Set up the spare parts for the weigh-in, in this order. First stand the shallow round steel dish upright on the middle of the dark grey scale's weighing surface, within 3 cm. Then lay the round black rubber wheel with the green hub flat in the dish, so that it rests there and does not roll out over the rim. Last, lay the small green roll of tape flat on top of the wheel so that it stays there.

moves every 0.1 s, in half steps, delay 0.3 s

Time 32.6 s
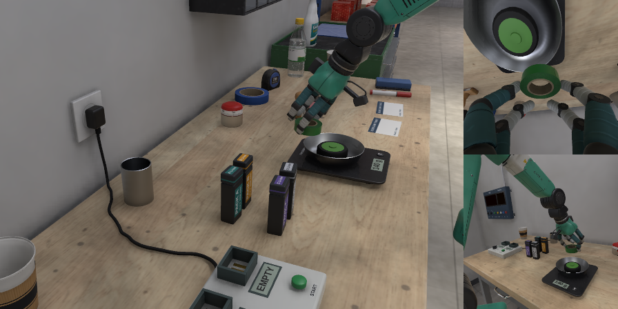C526 R548592484460588527442500418058t518463647i518537647m482518646r482481646e624495430

R526518502
R511514502499502498500
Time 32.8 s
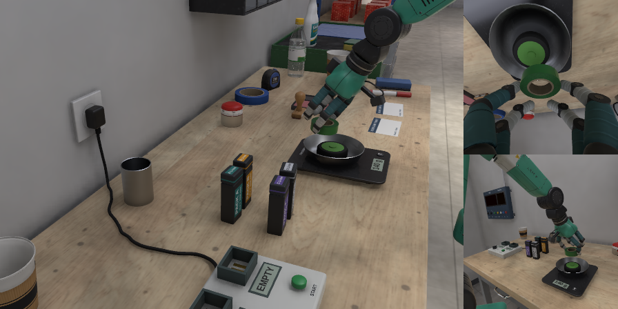C526 R556592484462588529439500421058t518463647i518537647m482518646r482481646e629493428

R503506501
R500502500
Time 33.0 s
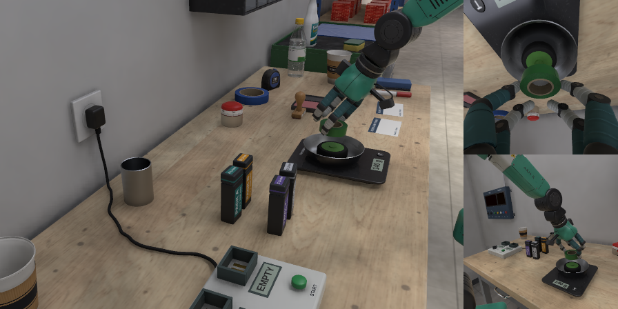C526 R559594484462587530438500422058t518463647i518537647m482518646r482481646e630493428

hold
hold
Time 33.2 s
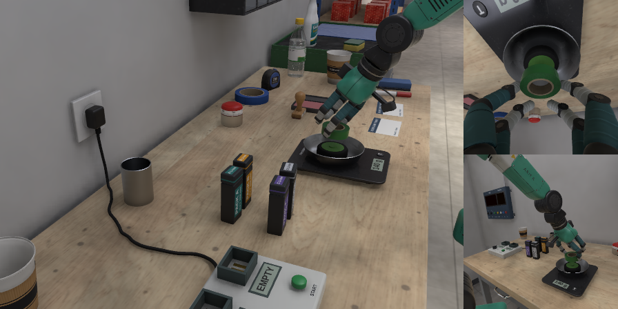C526 R559595485463588530437500422058t518463647i518537647m482518646r482481646e630493428

hold
R498514501
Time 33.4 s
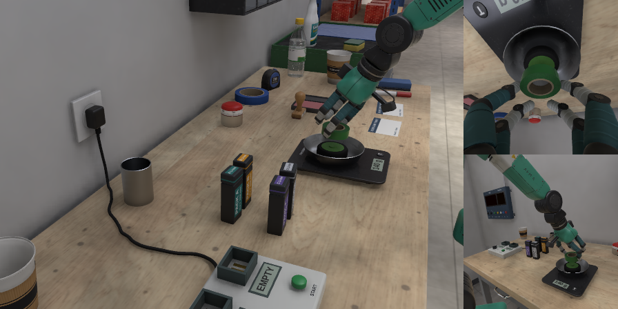C526 R559595485463588530437500422058t518463647i518537647m482518646r482481646e630493428

R494526502
R494532502
R496528501
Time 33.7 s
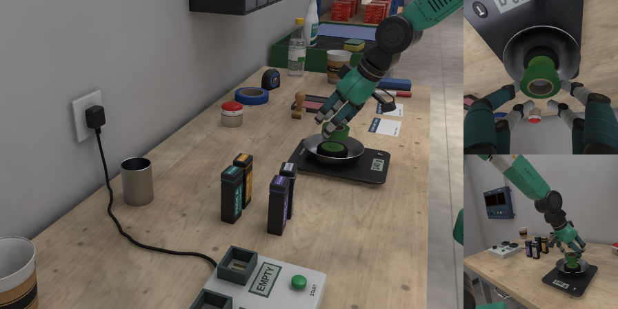C526 R559595485463588530437500422058t518463647i518537647m482518646r482481646e629493428

R499522498
R500516500
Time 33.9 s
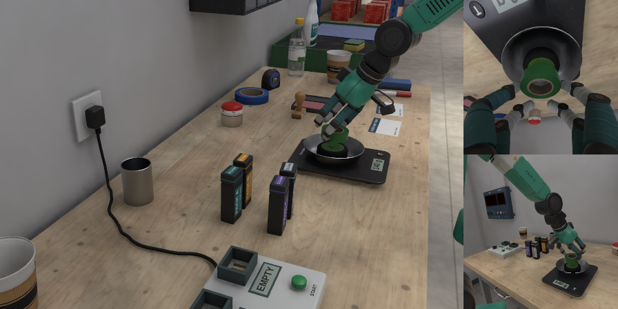C526 R559598485463588530437500422058t518463647i518537647m482518646r482481646e627494430

R500508500
R500502500498500501500
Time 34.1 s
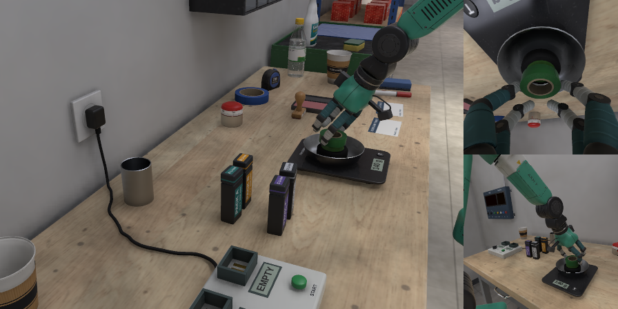C526 R559600485463588530437500422058t518463647i518537647m482518646r482481646e625495431

hold
R500500500
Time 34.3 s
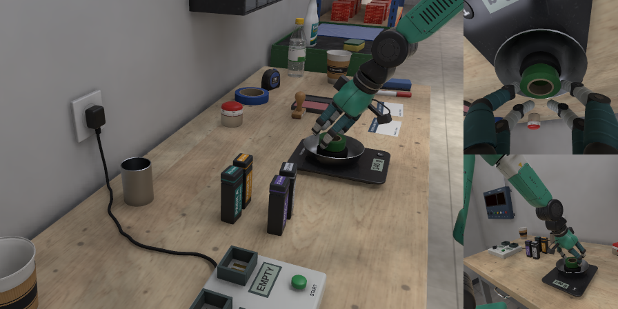C526 R558602485463588530437500422058t518463647i518537647m482518646r482481646e625495432

hold
Rt500501500
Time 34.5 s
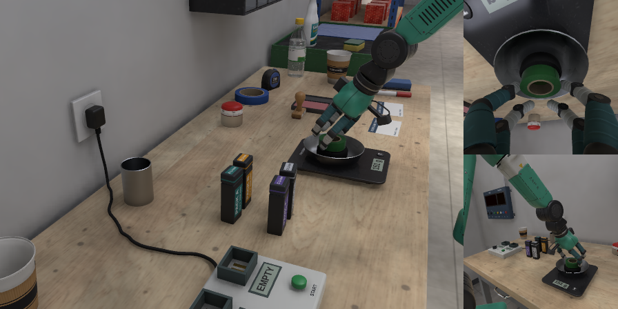C526 R558602485462588530437500422058t518463647i518537647m482518646r482481646e625495432

Rt500499500i500499500
Rt500498500i500502500m500502500r500498500
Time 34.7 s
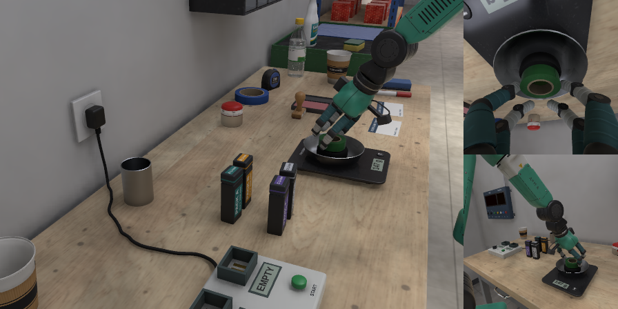C526 R558602485462588530437500422058t518463647i518537647m482518646r482481646e625495432

Rt500495500i500505500m500505500r500495500
Rt500490500i500511500m500517500r500483500
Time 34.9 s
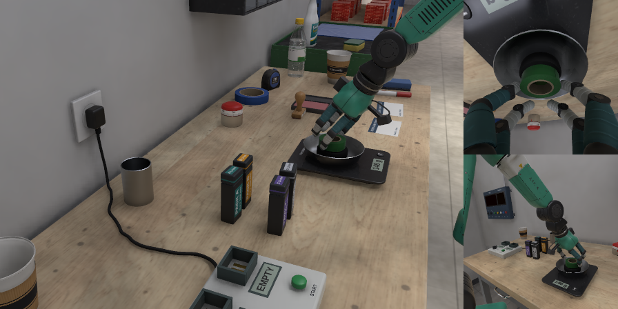C526 R558602485462588530437500422058t518463647i518537647m482518646r482481646e625495432

Rt500488500i500513500m500527500r500474500
Rt500494500i500507500
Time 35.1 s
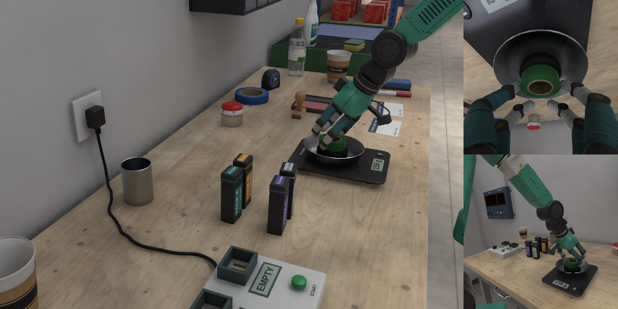C526 R558602485462588530437500422060t518462647i518538647m482519646r482480646e625495432

Rt500499500i500501500
Rt500502500r500494500
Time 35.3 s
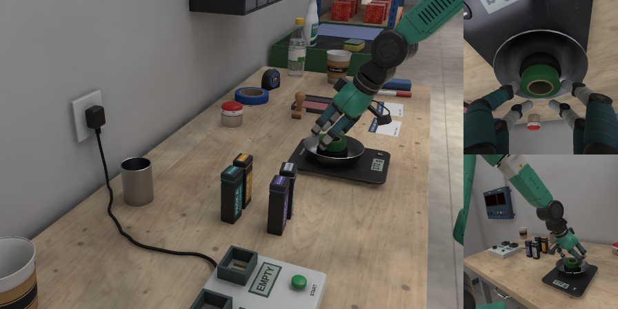C526 R558602485462588530437500422072t518456647i518544647m482527647r482472646e625495432

hold
R500488500
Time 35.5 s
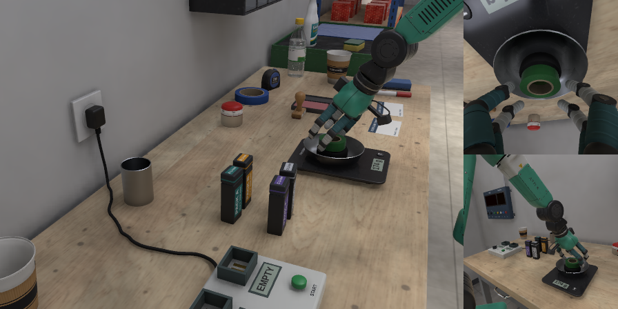C526 R558602485462588530437500422082t518451647i518549647m482543647r482457646e625495432

R500468500
R505442496
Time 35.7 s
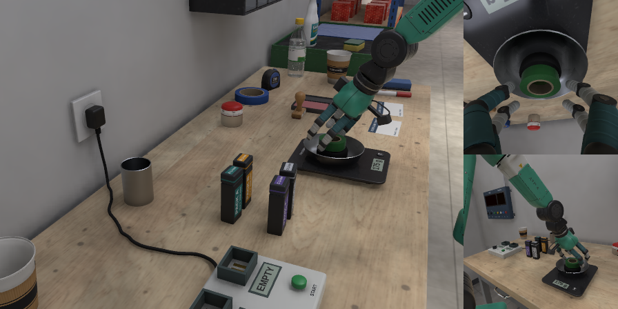C526 R558602485462588530437500422080t518452647i518548647m482546646r482454646e625495432

R512424492
R518416485
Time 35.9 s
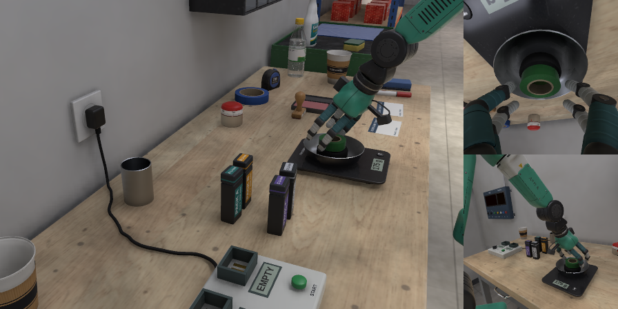C526 R558601485462588530437500422079t518453647i518548647m482546646r482454646e626494431

R525420481
R526432478
